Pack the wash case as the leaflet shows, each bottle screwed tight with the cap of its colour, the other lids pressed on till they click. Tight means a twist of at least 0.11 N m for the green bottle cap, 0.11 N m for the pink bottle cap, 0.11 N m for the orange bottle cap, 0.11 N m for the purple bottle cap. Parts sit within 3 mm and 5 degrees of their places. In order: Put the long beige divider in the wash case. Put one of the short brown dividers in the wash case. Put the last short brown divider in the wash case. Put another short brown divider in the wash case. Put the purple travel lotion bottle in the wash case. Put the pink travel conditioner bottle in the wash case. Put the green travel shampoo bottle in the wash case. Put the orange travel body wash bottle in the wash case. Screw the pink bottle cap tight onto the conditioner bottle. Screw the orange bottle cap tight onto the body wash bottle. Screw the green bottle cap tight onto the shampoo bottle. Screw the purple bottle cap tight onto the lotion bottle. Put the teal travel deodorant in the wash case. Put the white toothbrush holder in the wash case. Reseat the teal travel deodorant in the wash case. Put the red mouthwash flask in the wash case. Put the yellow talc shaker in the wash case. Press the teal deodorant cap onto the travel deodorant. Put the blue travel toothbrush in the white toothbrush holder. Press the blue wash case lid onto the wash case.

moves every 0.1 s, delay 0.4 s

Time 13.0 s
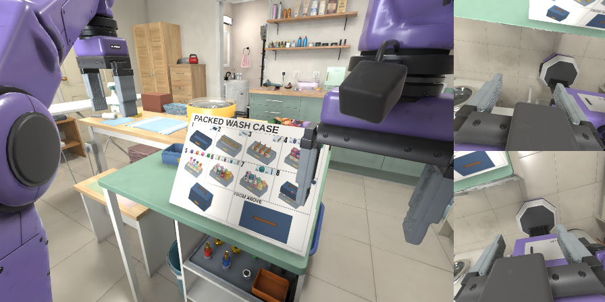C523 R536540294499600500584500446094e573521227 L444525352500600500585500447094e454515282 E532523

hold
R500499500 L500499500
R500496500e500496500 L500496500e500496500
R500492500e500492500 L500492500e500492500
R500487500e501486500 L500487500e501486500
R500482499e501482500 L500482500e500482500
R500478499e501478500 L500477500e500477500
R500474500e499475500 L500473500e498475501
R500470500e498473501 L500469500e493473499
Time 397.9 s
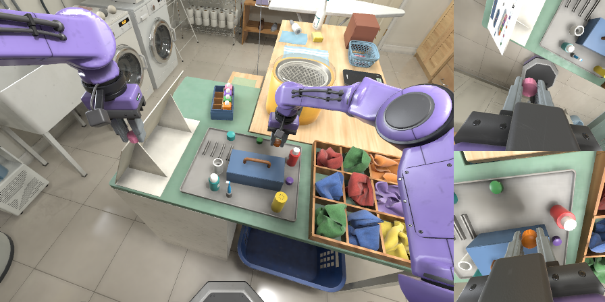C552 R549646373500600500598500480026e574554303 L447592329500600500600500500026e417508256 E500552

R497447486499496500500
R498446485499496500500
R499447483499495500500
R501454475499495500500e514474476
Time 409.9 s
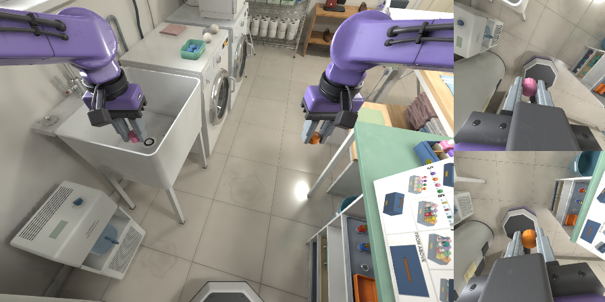C552 R553592328501600499600499499026e597515261 L448592329500600500600500500026e416508252 E500552

B523498458
R499499499 L499499498 B520498463
R499499499 B517499470
B514499475
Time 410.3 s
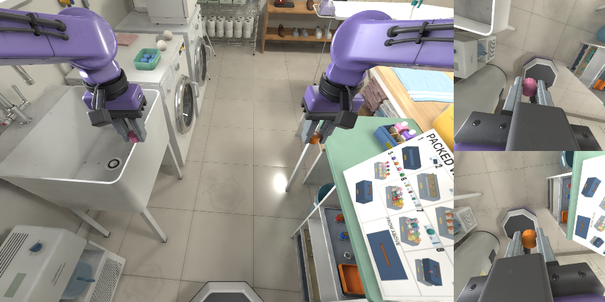C552 R553592328500600499600500499026e597515261 L447592329500600500600500500026e416508253 E500552

B511499480
L499500499 B508499485
R499500499 L498500499 B504499491
B502499495
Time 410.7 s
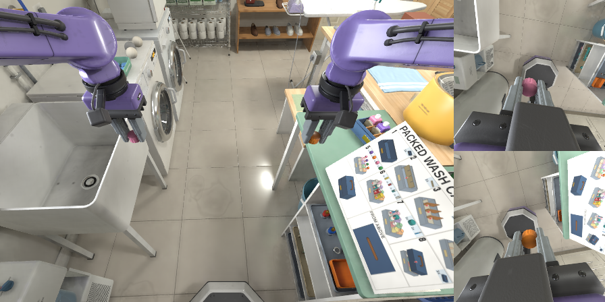C552 R553592328500600499600500499026e597515261 L447591329500600500600500500026e416508255 E500552

L499499498 B506499497
B514499498
B523499502
R501502505 B531499506
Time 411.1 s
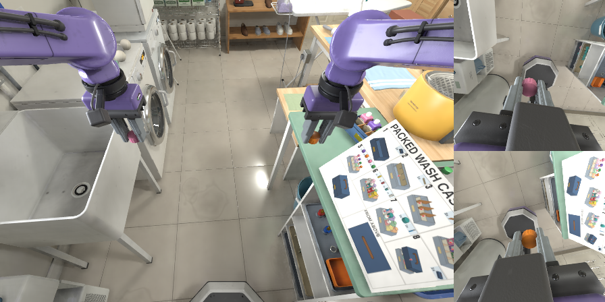C552 R552592328501600499600499499026e597515261 L447592329500600500600500500026e417508256 E500552

B539500510
B547500511
B554501511
B559501510
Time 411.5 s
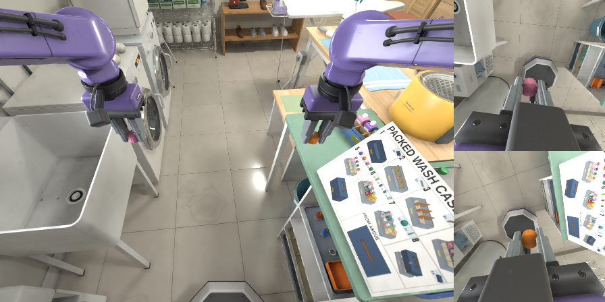C552 R552591329501600500600499499026e597515261 L447591329500600500600500500026e417508256 E500552

B563501510
B567502508
B570502508
B572502506
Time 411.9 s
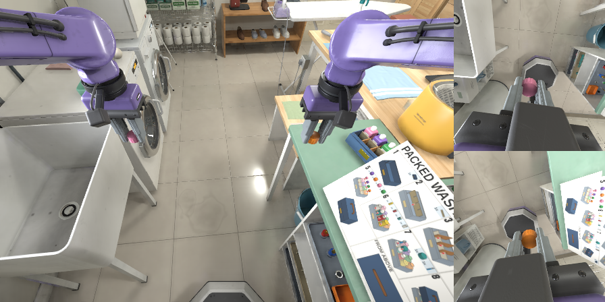C552 R552591328501600500600499499026e598515258 L447591329500600500600500500026e417508254 E500552

B572502504
B571502503
B569502502
B566502501
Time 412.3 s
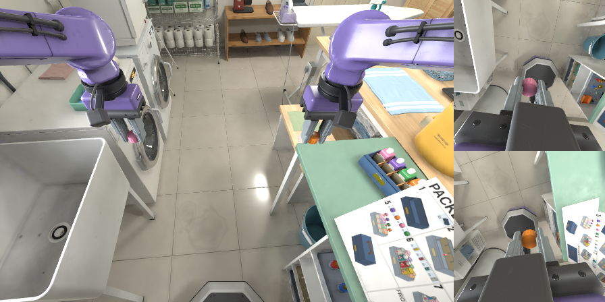C552 R552591328501600500600499499026e597515257 L447591329500600500600500500026e417508252 E500552

B562502499
B556501498
B550501497
B543501498
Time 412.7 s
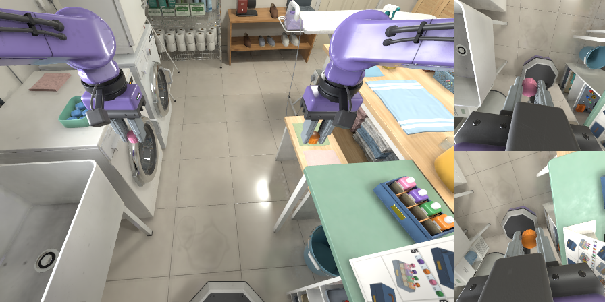C552 R552592328501600499600499499026e598515257 L447591329500600500600500500026e417508252 E500552

B536501499
B527501498
B518501498
L500499497 B509501498
